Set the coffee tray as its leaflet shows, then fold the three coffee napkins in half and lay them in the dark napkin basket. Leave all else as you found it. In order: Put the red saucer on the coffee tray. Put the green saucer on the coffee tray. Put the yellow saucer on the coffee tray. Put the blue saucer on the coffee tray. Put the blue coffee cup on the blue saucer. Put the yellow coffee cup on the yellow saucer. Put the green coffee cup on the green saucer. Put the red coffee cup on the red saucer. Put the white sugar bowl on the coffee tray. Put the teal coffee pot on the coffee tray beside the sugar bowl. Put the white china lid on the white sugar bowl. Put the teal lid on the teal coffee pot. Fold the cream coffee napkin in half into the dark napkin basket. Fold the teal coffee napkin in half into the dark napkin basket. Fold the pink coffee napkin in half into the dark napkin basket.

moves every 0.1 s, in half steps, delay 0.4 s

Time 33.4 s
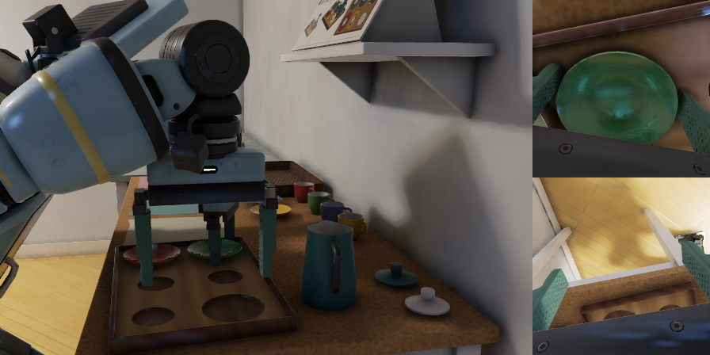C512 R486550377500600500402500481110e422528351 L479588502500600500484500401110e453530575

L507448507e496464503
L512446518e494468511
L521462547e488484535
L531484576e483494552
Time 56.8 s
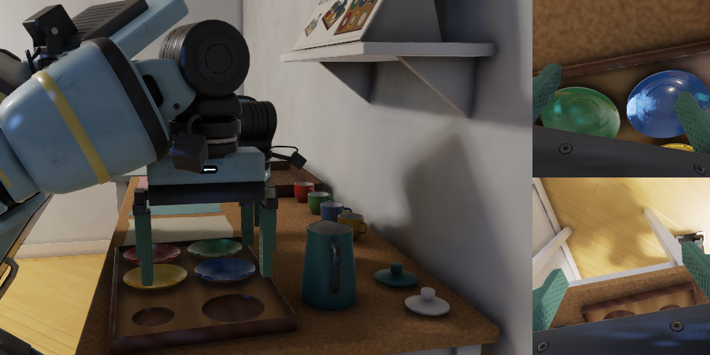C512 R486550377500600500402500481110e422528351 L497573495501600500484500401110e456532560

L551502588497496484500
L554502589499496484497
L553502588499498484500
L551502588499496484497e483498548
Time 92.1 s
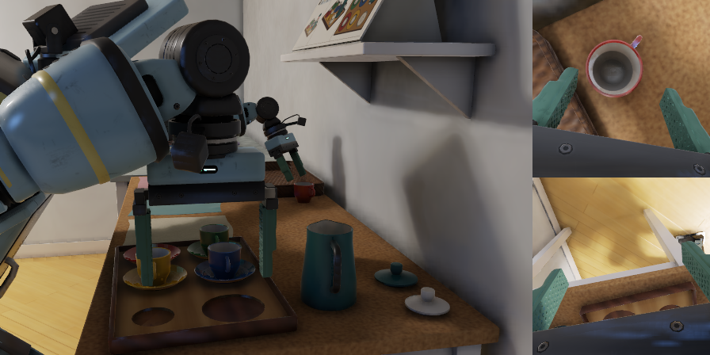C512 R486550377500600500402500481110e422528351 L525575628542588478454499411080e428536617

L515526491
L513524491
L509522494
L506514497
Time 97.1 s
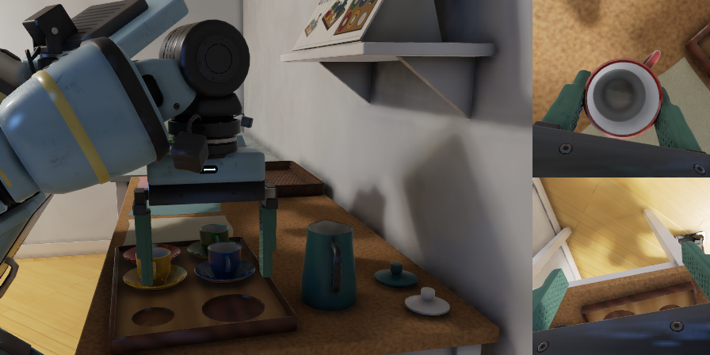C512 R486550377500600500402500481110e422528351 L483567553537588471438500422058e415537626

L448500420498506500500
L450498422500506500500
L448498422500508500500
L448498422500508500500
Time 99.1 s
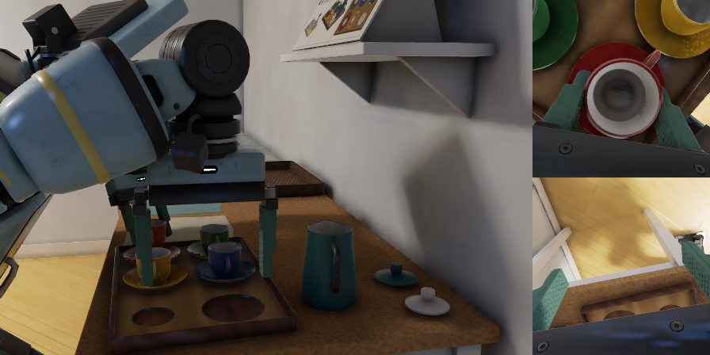C512 R486550377500600500402500481110e422528351 L445579494531588465425500434058e449539587

L500502500
L502508500
L500512500
L498512500
L498510500
L500510500
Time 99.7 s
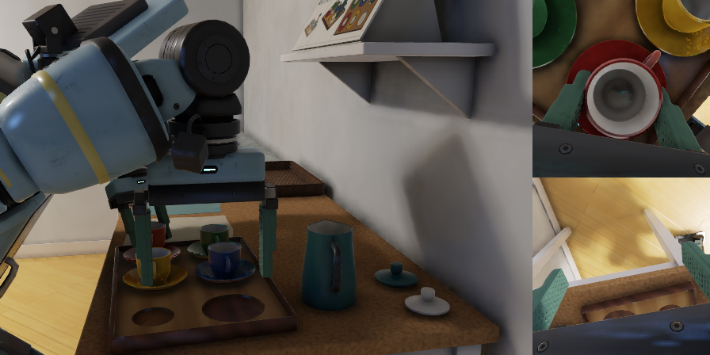C512 R486550377500600500402500481110e422528351 L446580494531588465425500434058e449540587

L500508500
hold
hold
hold
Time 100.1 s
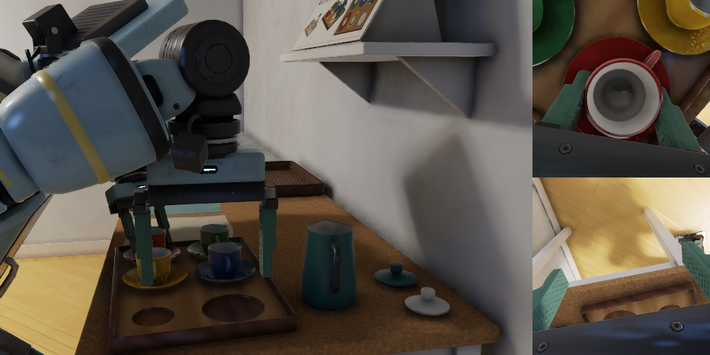C512 R486550377500600500402500481110e422528351 L445582494531588465425500434058e449541587

L500500500500500500528
hold
hold
hold
hold
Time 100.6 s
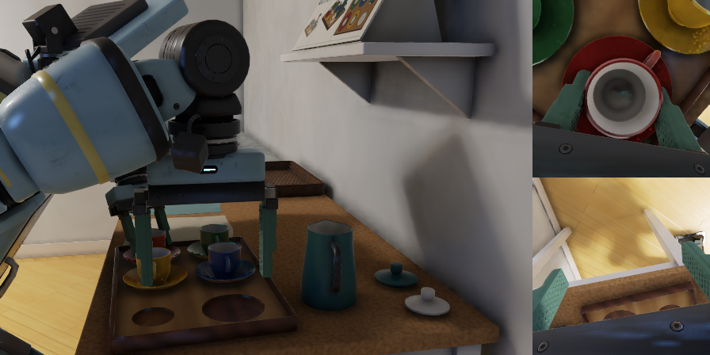C512 R486550377500600500402500481110e422528351 L445583494531588465425500434061e449542587

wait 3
R501502518 L500490502
R503504538502502500500 L501480506
R505508560 L503474507
R506512574502502502500 L503474507
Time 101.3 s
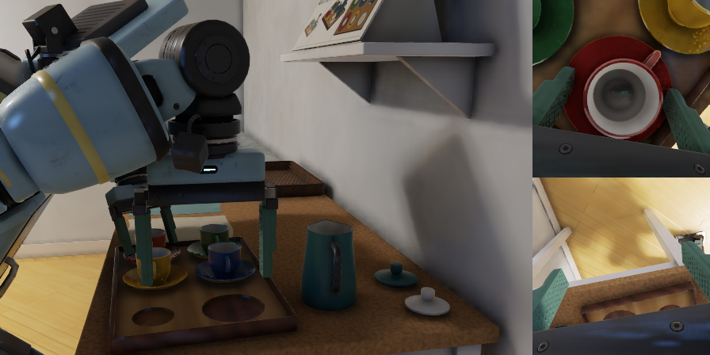C512 R486550377500600500402500481110e422528351 L445583494531588465425500434086e449542587

R507512588504504501500 L503472507
R506512595504504501500 L504472509
R506516597504504501500 L505472513500502500500
R506518597504504501500 L504474520e490478520
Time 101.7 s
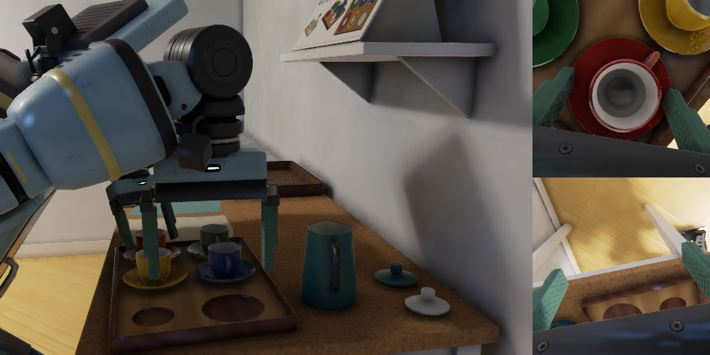C512 R486551387500600501402500482110e426526353 L446578495531588465425500434086e448539589

R505516599506504499500 L502478530505506503500e485478529
R503514599506504499500 L500486541509508504500e480482536
R503514599504504501500 L503490546509510504500e475488541
R505516599504504501500 L503494548509512504500e472492546
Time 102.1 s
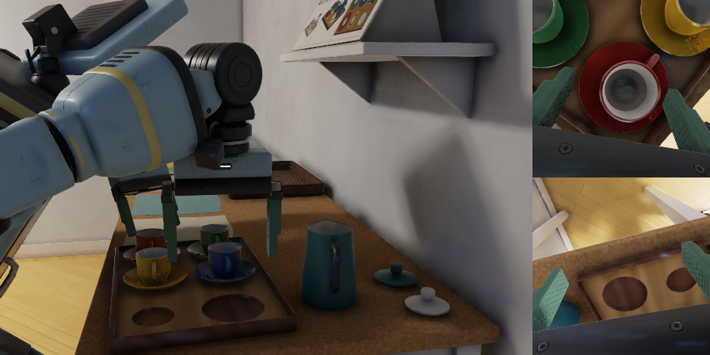C512 R488554407499600503401499485110e436523358 L447572498531588465425500434086e447534592

R507516600504504501500 L504496550509512504500
R509514600506504499500 L502494551509510504500
R511514600506504499500 L501494549509510504500
R511514600506504501500 L501494549511510506500
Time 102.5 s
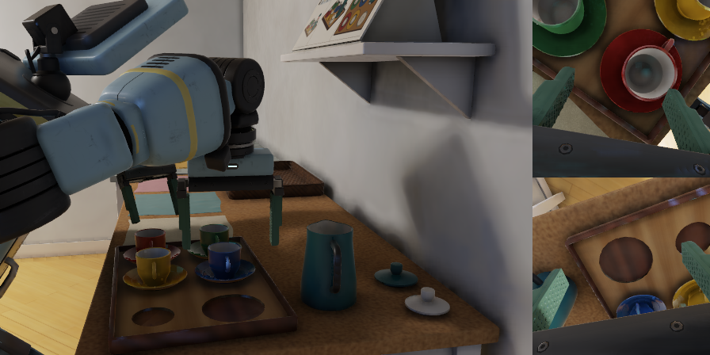C512 R489557426499600506401500488110e444520363 L447569505527591468421501438086e444532598

R513512601506504501500 L502494551511512506500
R515512599506506499500e548490570 L502494551509512504500
R515512599506506499500e545490575 L500494551509510504500
R518512596506504499500e541496576 L499494549511510504500
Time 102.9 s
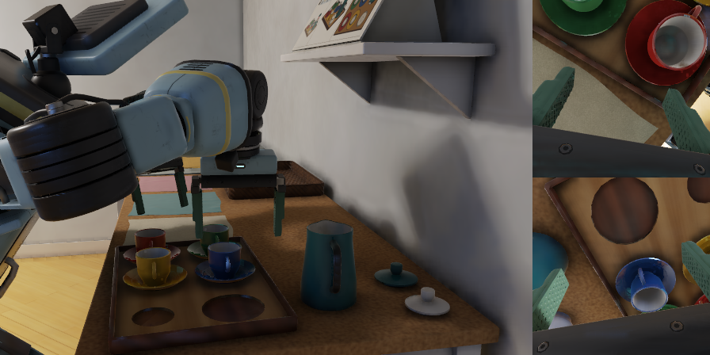C512 R491561451499600510400500491110e460518379 L447568517521594472416503446086e436531609

R528514590506504501500e537502574 L501494549511512504500
R538518580506506501500e529504568 L502494551509512504500
R548516568508506498500 L504492552509510504500
R553516555506506499500 L502492553511510506500
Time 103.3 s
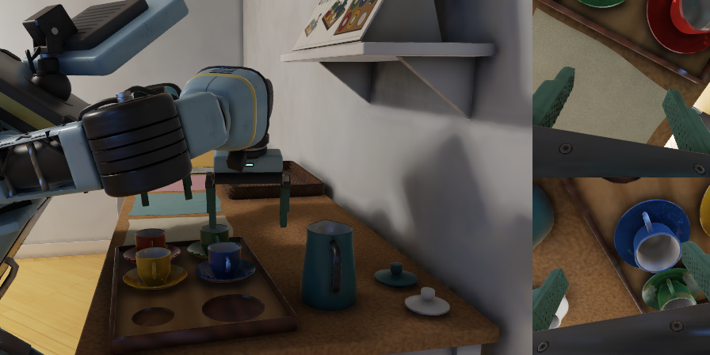C512 R494563473499599513400500495110e470516395 L447567529515596478411503454086e429530616

R559514542506504499500 L502492551511510506500e472492522
R563514531506504499500 L502492551509512504500e469492520
R564512524506504499500 L502492551509512504500e471496520
R561514521504504499500 L500494551511510506500e476494515
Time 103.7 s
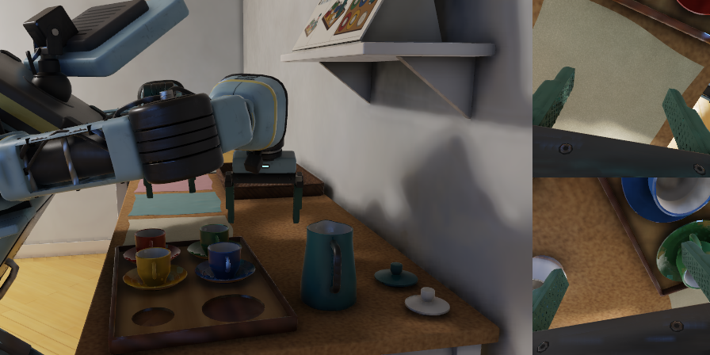C512 R502567489499598518400499499110e476518409 L448565540510598484408503462086e422529621

R561512521504504499500 L502494551511510504500
R563510521504504497500 L502496551509510504500
R563512521504504497500 L501496549509510504500
R561512519504504499500 L500496543509510504500
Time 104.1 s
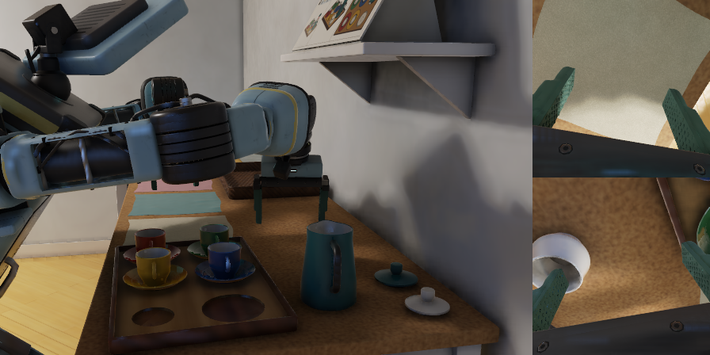C512 R516570496500598522400499502110e478521418 L448563551505599490405502470086e416528626

R548510517504504499500 L500496533507508503500
R533508512 L502496522504504501500
R518504507 L502496512
L501498504502500500500
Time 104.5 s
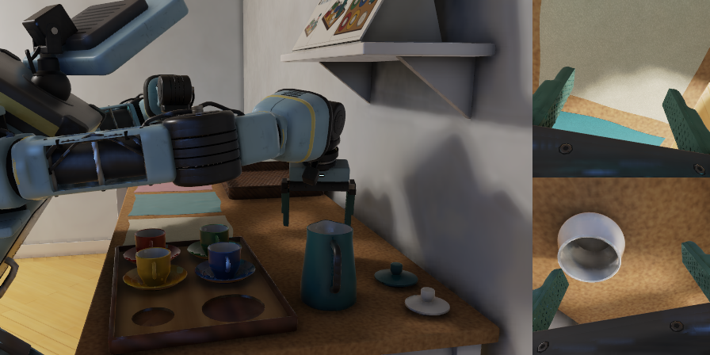C512 R529572501501597524400499505110e480524430 L448562561501600497402501478086e411528628

hold
hold
hold
hold
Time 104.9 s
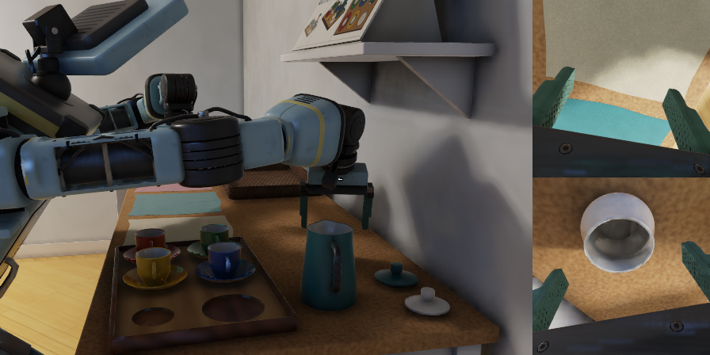C512 R535574503501597525400499506110e480525435 L449562566500600499402500481086e410528629

R500500498
hold
hold
hold
R500510500
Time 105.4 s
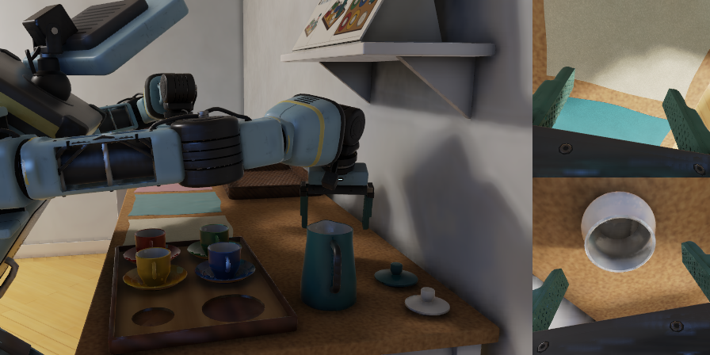C512 R535574503501597525400500507110e480525435 L449562566500600500402500481086e410528629

R500522500500500500497
R500530498
R500530498500500500495
R500530498
R500530498
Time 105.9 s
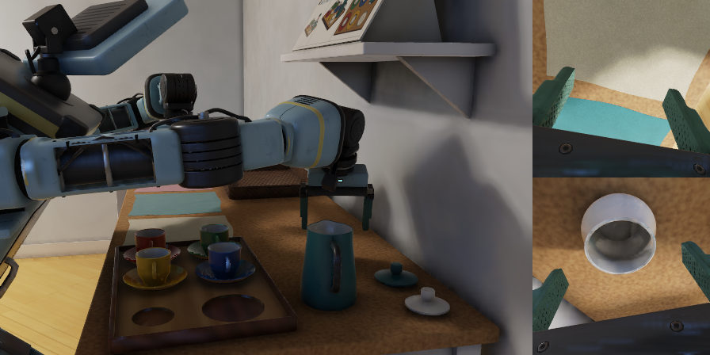C512 R535576503501597525400500507110e480526434 L448562566500600500402500481086e410528629

R500530500
R500530500500500500497
R500526500
R498522500
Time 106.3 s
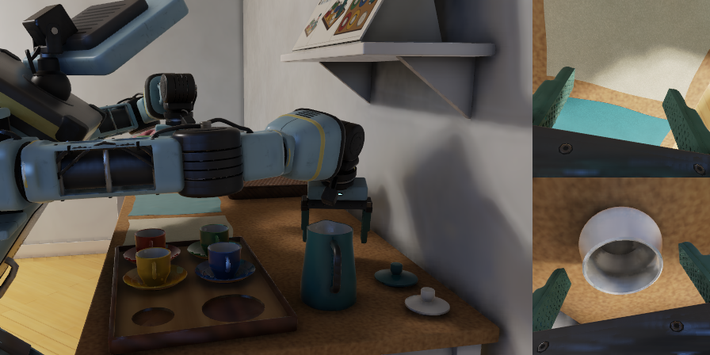C512 R535583502501597525400500507105e480529433 L448562566500600500402500481086e410528629

R500512500
R500504500
R500500500
hold
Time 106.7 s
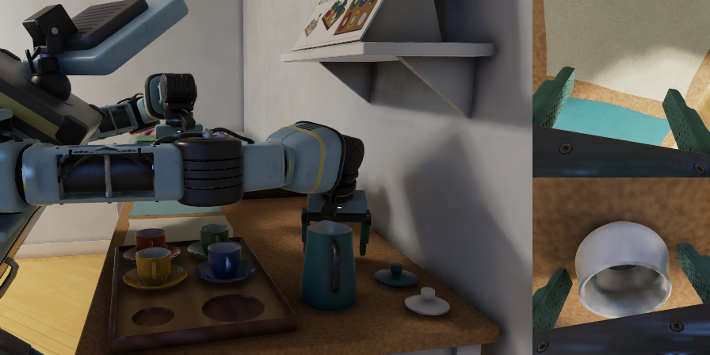C512 R535588502501597525400500506102e480532433 L449562566500600500402500481086e410528629

R500500500500500500494
hold
R500500500500500500494
hold
R500500500500500500494
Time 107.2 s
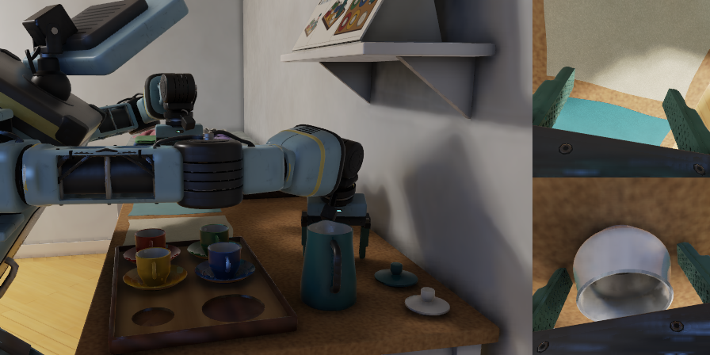C512 R535589502501597525400500507100e480533433 L449562566500600500402500481086e410528629

hold
R500500500500500500494
hold
R500500500500500500494
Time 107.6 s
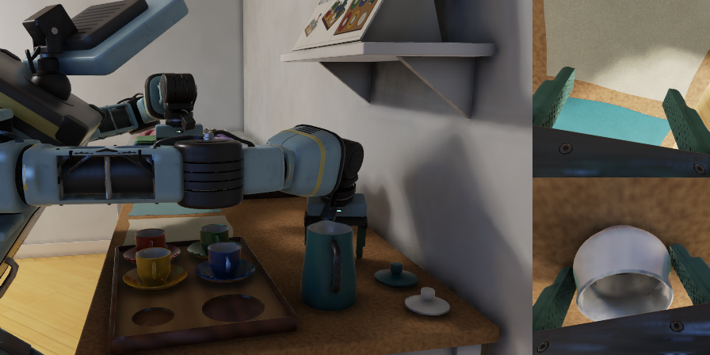C512 R535589502501597525400500507084e480533433 L449562566500600500402500481086e410528629

hold
hold
hold
R496484499
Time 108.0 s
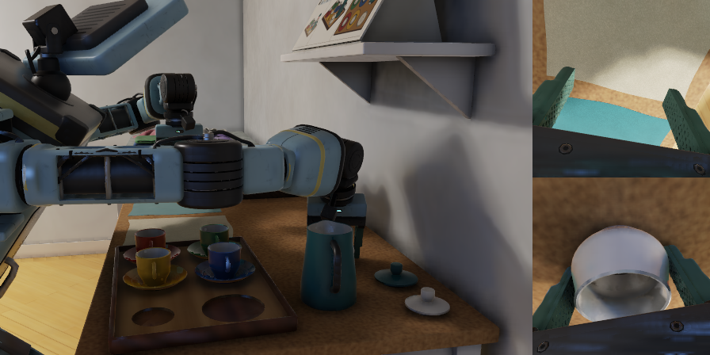C512 R535589502501597525400500506079e480533433 L449562566500600500402500481086e410528629

R489466496
R485450495502500500500
R480442494
R478438494
R476442492
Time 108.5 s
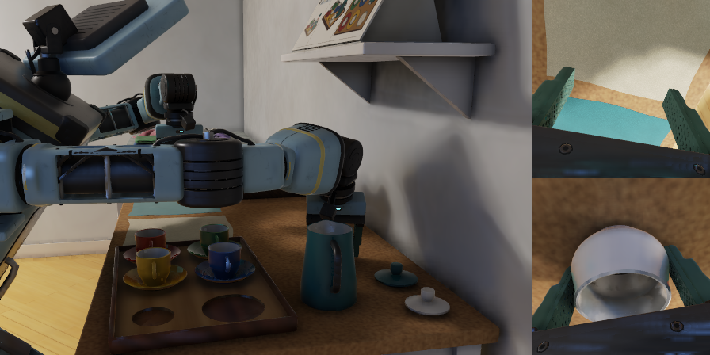C512 R534587502501597525400500507079e480532433 L449562566500600500402500481086e410528629

R464448482500494500500
R452456471500488500500
R439472459500482500500e490480435 L500500498
R434486452500476502500e484486426
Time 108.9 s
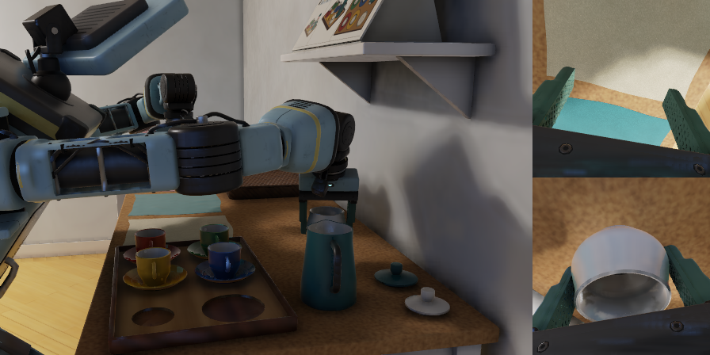C512 R530575501502597526400500507079e480526428 L449562566500600500402500481086e410528629

R429494446500474502500e481496424
R426496445500474502500
R426494445500474500500
R428494444498474502500
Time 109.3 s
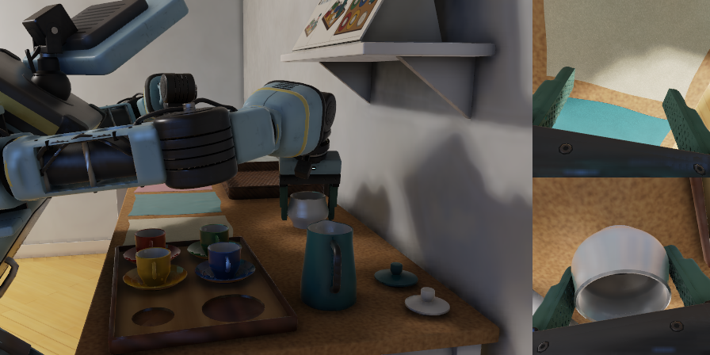C512 R517567492499596526400501494079e477520413 L449562565500600500402500481086e410528629

R428494443498474502500
R429496440500472502500
R431500438500472500500
R433504437500470500500e462506438
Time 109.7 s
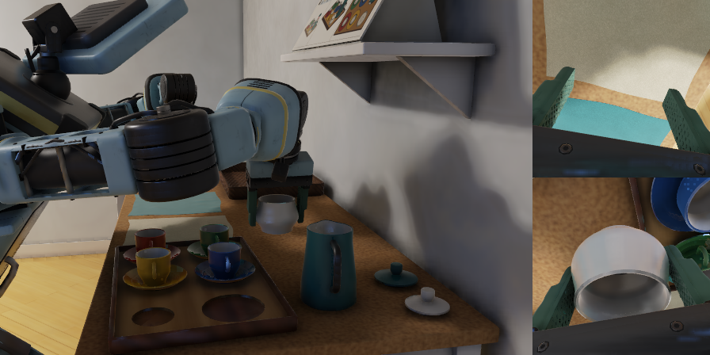C512 R503566482495596526403501477079e474521400 L449562565500600500402500481086e410528629

R435506437500470502500e460506442
R437506437498470502500e459508445
R437506435498468502500e455510446
R437506435500468502500e451510446
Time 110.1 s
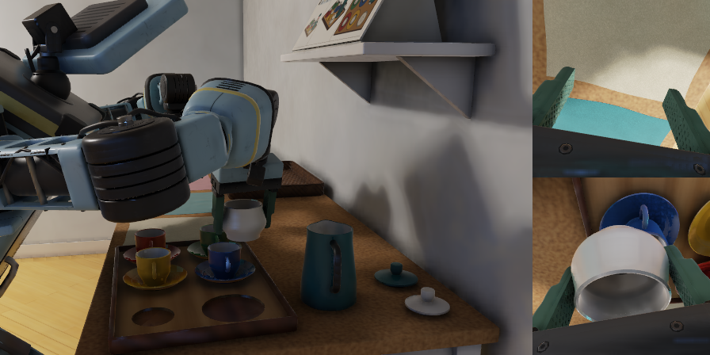C512 R487565467489597524410501456079e465523383 L449562565500600500402500481086e410528629

R437506435500468502500
R437506435500468500500
R439508434500468500500
R444512440498472500500
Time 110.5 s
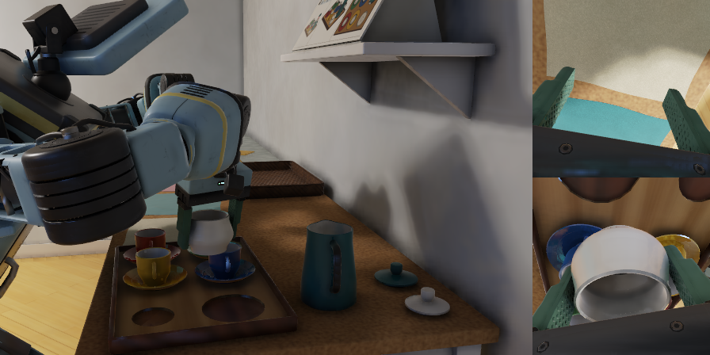C512 R475566455484597521421500439079e457524374 L449562565500600500402500481086e410528629

R459522457498480502500
R477534474500488502500
R491538487500494500500
R497536496
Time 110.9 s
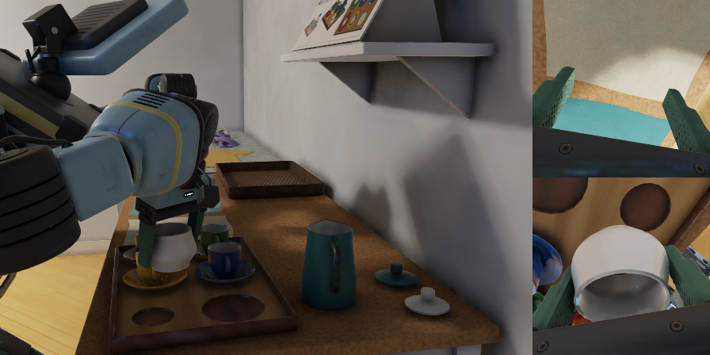C512 R460569439480597516439501421079e441528360 L448562565500600500402500481086e410528629

R500532498
R502530498
R502528498
R500524500500500500500
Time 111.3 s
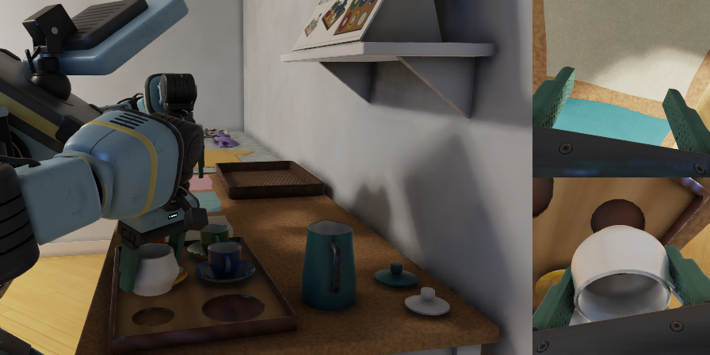C512 R456576436479597515444500417079e437530358 L449562565500600500402500481086e410528629

R498514500
hold
hold
R502502500
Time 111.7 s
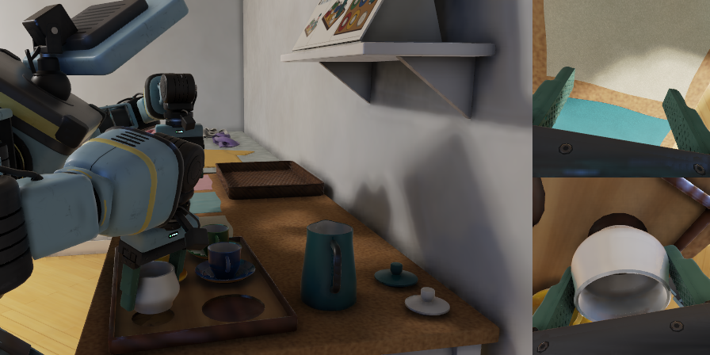C512 R457582436478597515444500417079e436532357 L449562565500600500402500481086e410528629

R502508502
R500512502
R498512500
R498512500
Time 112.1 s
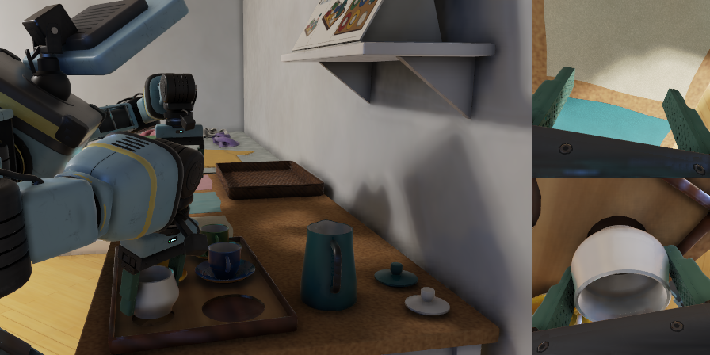C512 R457583436479597515444500417079e436532357 L449562565500600500402500481086e410528629

R500510500
R500506500
hold
hold
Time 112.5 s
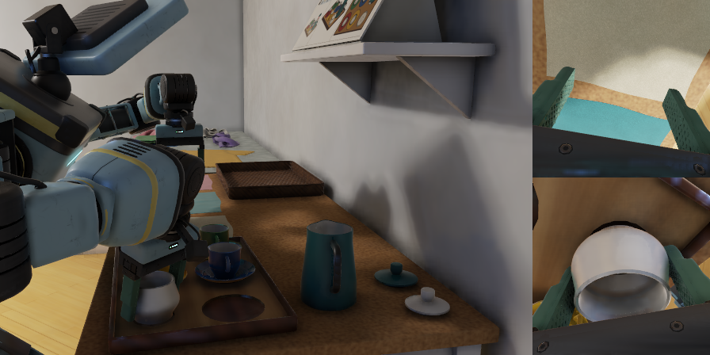C512 R456586436479597515444500417079e436533357 L449562565500600500402500481086e410528629

hold
R500500500500500500517
hold
hold
hold
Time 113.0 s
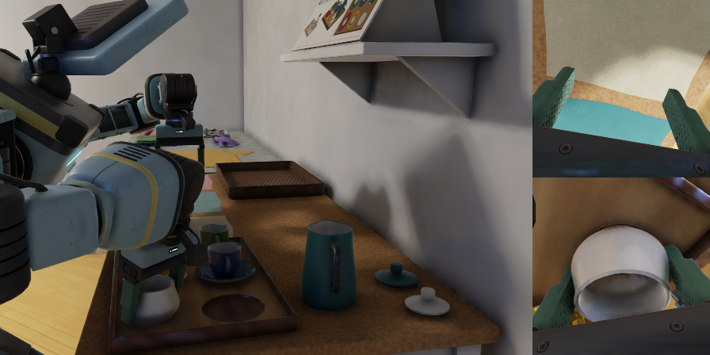C512 R456587436478597515444500417079e437533357 L449562565500600500402500481086e410528629

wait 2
R500484500
R500466500
R498454502e502484500
R500450502500500500504e505482503
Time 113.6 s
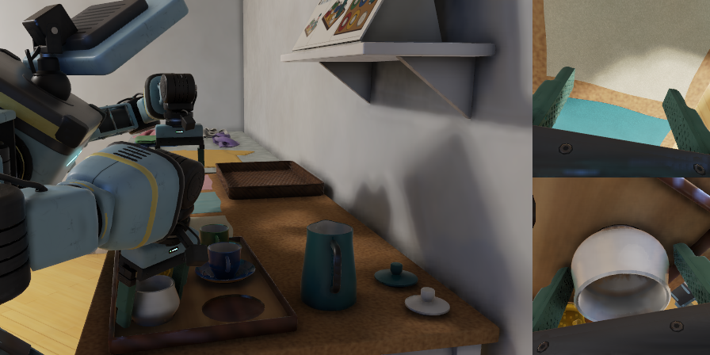C512 R456587436478597515444500417096e437533357 L449562565500600500402500481086e410528629

R509446496498504500500e504484501
R524448489498510498500e505484503
R548466483495520497500e505488503
R571486476493530495500
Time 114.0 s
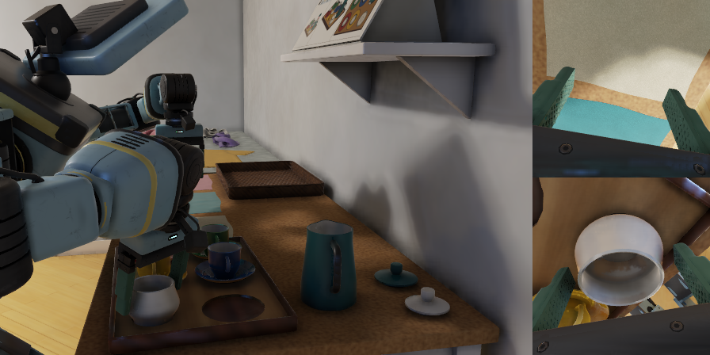C512 R456579436479597515444500417096e437531358 L449562565500600500402500481086e410528629

R580496472491534496500
R582496470491534494505
R580494470490534492500
R580494470490534492500
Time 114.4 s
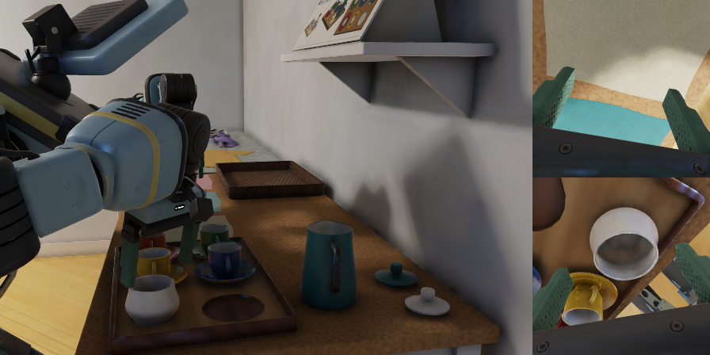C512 R464570433482597514435499424100e438528358 L448562565500600500402500481086e410528629

R580496470491534494500
R580496470493534493504e523492514
R581496474493534493500e528488519
R584494482491532494500e534488526
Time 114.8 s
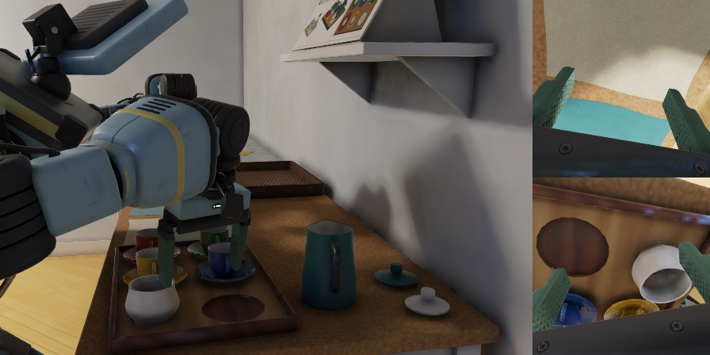C512 R481569427490599511418498443105e442528361 L448562565500600500402500481086e410528629

R584496494491530496500
R583500507493526495500
R580502515495522497500
R577502522495520497500
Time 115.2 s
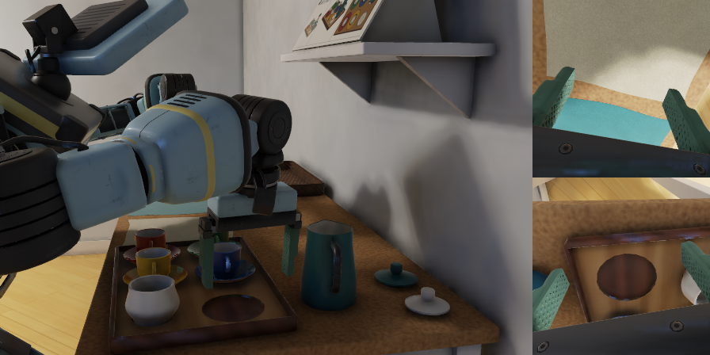C512 R499568421496600507406499466109e448526365 L448562565500600500402500481086e410528629

R570502527495518497500
R563504533496514499500
R545504542498510498500
R524502550498506498500
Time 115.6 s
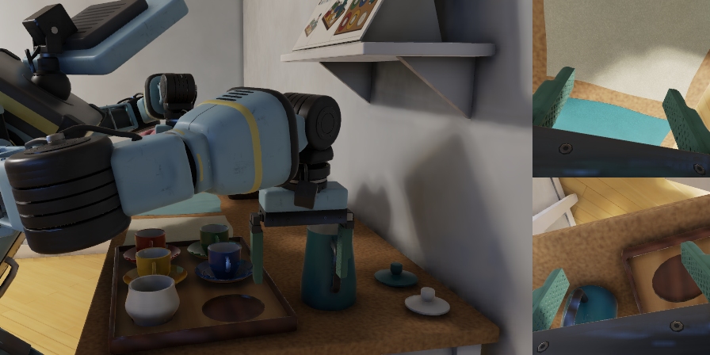C512 R517568422499600503401499485109e459525375 L449562565500600500402500481086e410528629

R508502551e518490531
R501502549
R497502547
R497504547
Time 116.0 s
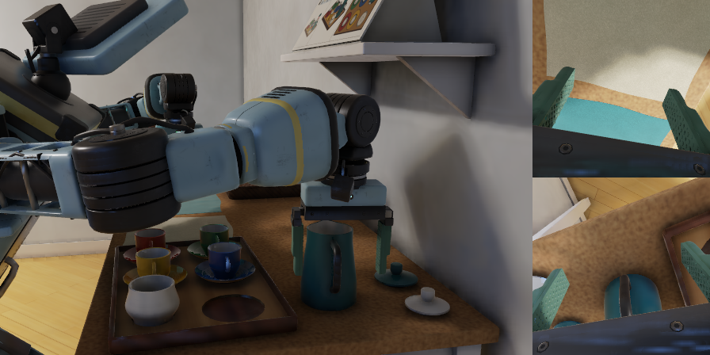C512 R528568430499600501400499495109e467524387 L449562565500600500402500481086e410528629

R497504547
R497502547
R495502550
R495502548
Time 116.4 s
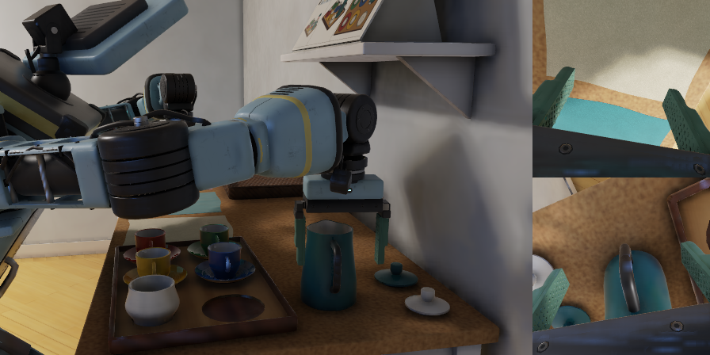C512 R529569439500600500400500495109e470523391 L448562565500600500402500481086e410528629

R498500541
R498500531
R499500516
R499500506
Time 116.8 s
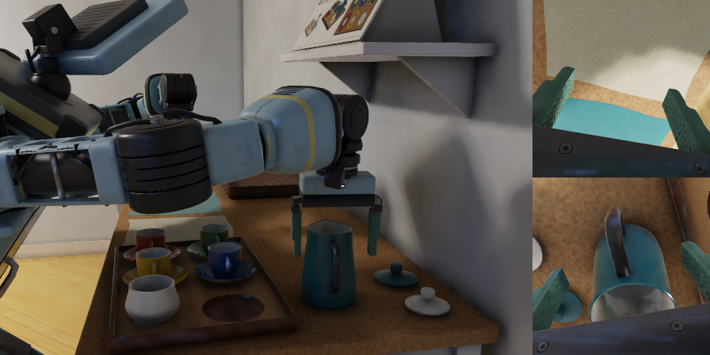C512 R528569451500600500400500495109e473523399 L449562565500600500402500481086e410528629

hold
R500500500
R500500500500500500460
R500500500500500500460
